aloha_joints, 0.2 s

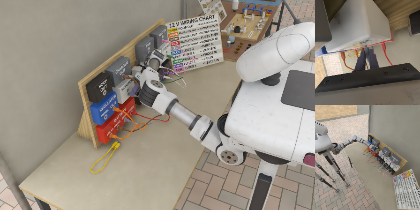R joints -1 111 106 75 99 100 117, 827 -248 197, 41 47 -78, 0 -86 -51, 12. Torso joints 662. Base. Camera 116 751 1051, 39 -69 -61, -88 -46 -4
[-0.018, 1.940, 1.847, 1.317, 1.731, 1.741, 2.048, 0.11, 0.662, 0.000, 0.000, 0.000]

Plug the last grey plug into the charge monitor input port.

[-0.011, 1.936, 1.850, 1.301, 1.734, 1.739, 2.058, 0.00, 0.662, 0.000, 0.000, 0.000]
